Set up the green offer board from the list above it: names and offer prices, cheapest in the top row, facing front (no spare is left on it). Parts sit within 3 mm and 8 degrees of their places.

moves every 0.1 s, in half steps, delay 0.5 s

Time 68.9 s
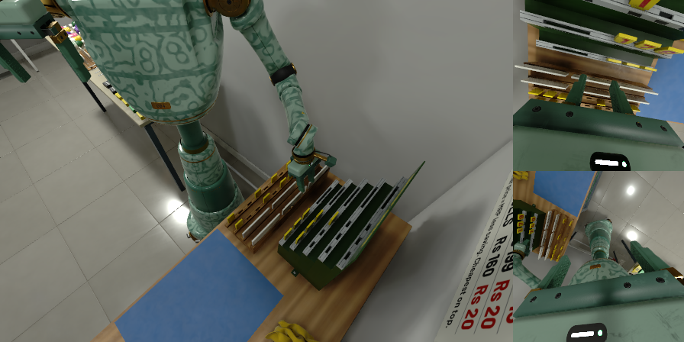C555 R403562349500600500400500503110e333513369 L537676358517597483430500428043e519620440

L471584560
L479580542e486504503
L489572523
L496558511
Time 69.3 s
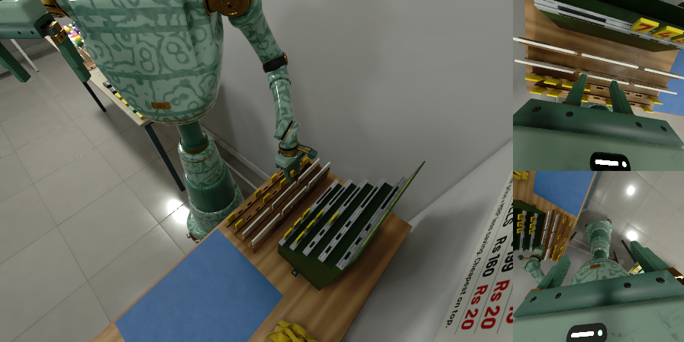C555 R403562349500600500400500503110e333513369 L529690376517597483430500428043e512618455

L499542504
L500528500
L500520500
L498514500
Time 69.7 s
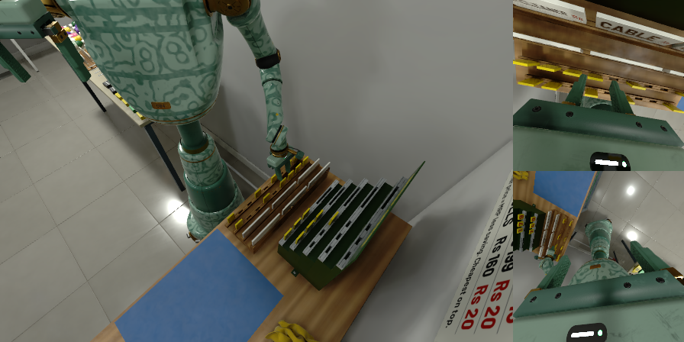C555 R403562349500600500400500503110e333513369 L523709389517597483430500428043e507618460

L498508500
hold
hold
L500500502
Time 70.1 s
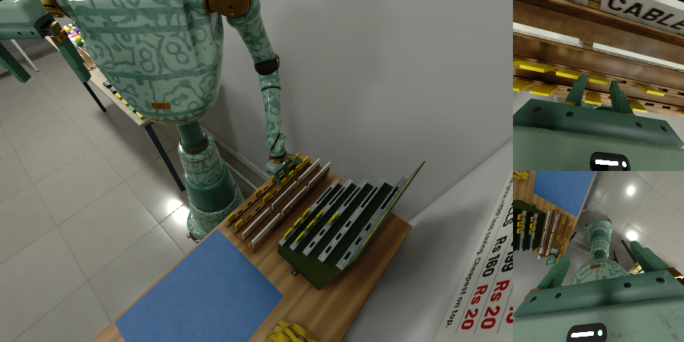C555 R403562349500600500400500503110e333513369 L523719390517597483430500428043e506621456

hold
hold
L500500500
hold
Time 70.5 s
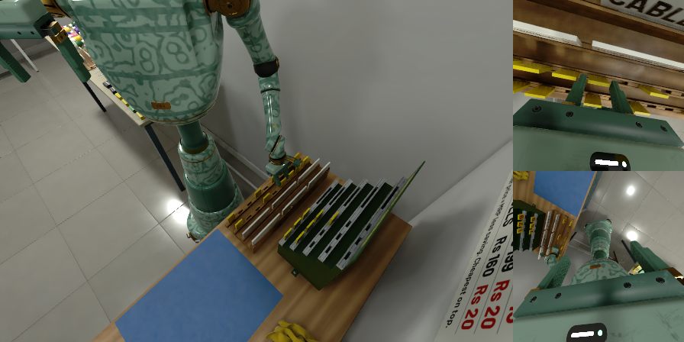C555 R403562349500600500400500503110e333513369 L522721390517597483430500428043e505621455

hold
L500500500500500500460
L500500500500500500460
L500498500500500500463
hold
L500496500
L500480500
L501460498
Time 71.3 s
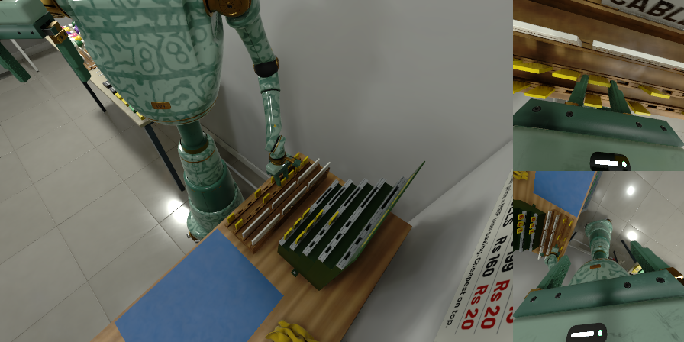C555 R403562349500600500400500503110e333513369 L522722390517597483430500428035e505621455

L505438486
L508422473
L514414456
L523416441
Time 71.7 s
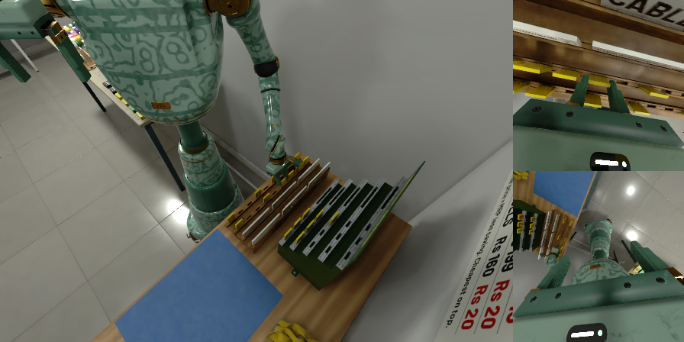C555 R403562349500600500400500503110e333513369 L522721390517597483430500428035e505621455

L525420431e526506463
L523422423e527510449
L524428416
L525432414
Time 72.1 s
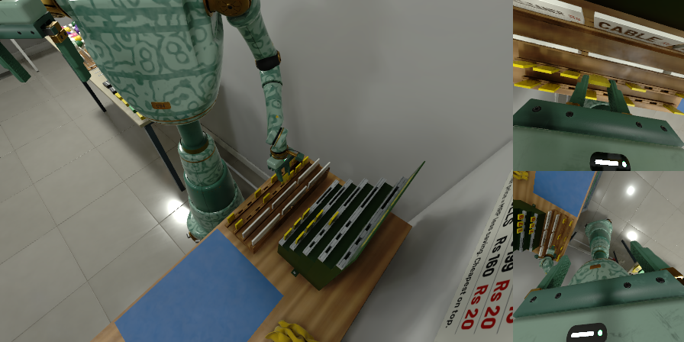C555 R403562349500600500400500503110e333513369 L524706386517597483430500428035e507619459

L527434412
L525438412
L525442412
L526446410
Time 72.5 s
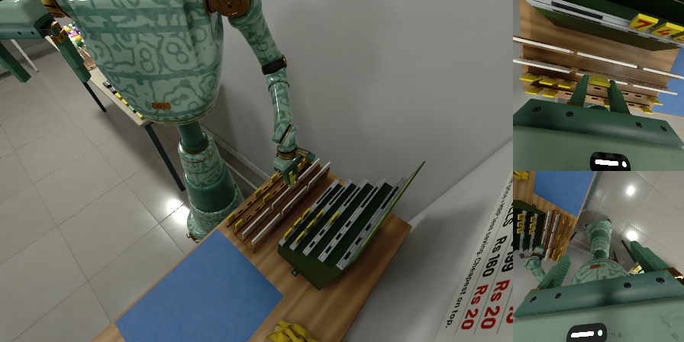C555 R403562349500600500400500503110e333513369 L529688370517597483430500428035e512620452

L528450407
L529454403
L531464403
L530476409
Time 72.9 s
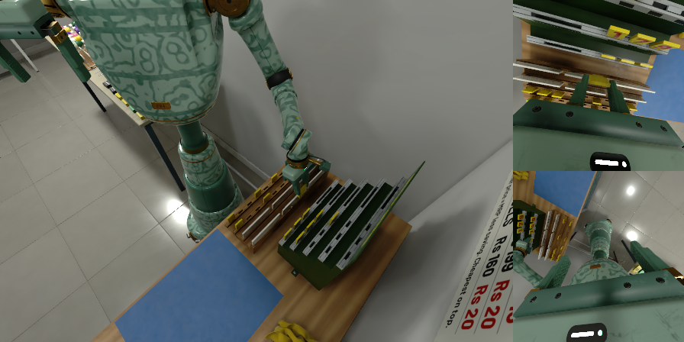C555 R403562349500600500400500503110e333513369 L535674351517597483430500428035e516622434

L523498433
L515520459
L507526484
L501522498
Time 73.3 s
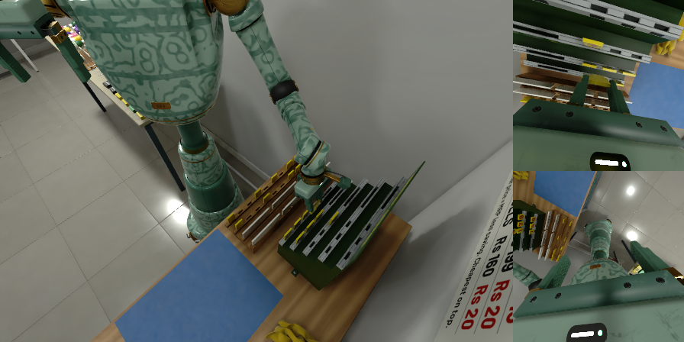C555 R403562349500600500400500503110e333513369 L541664329517597484430500428035e519620412

L499516502
L499510502
L500506502
hold
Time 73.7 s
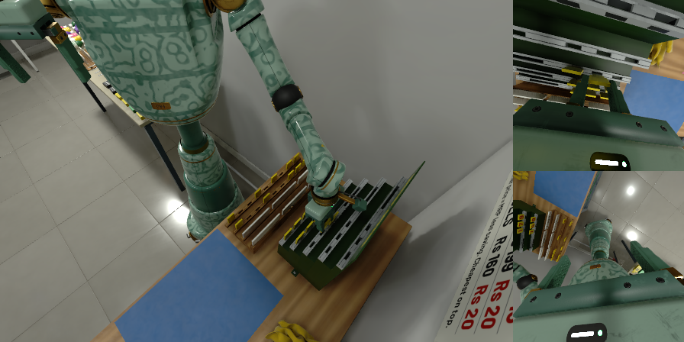C555 R403562349500600500400500503110e333513369 L546665316517597484430500428035e519614396

L500500502
hold
hold
L500500500
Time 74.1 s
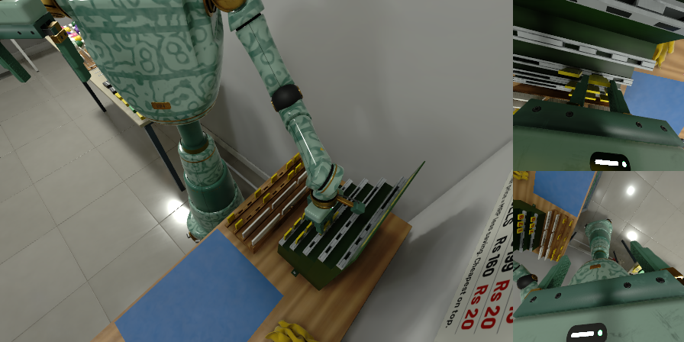C555 R403562349500600500400500503110e333513369 L546668316517597483430500428035e519614396

L500502500
L502506501
L500508502
L500508502
L500510502
L500512500
